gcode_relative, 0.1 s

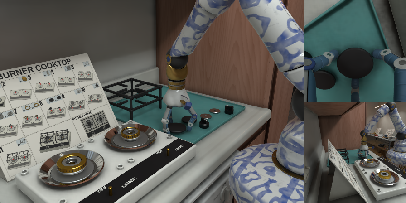R 487 -28 21, 0 0 -100, 86 50 0, 77, tips 0 -46 147, 41 24 147, -40 23 147. Base. Camera -45 715 472, 61 -71 -36, -76 -65 -2

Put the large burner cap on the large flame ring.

G91 G1 X0.0 Y0.0 Z0.0 A0.0 B0.0 C0.0 S57.9
M100 (thumb) 0.0 1.5 0.0
M100 (index) -1.1 -1.1 0.0
M100 (middle) 1.6 -1.2 0.0
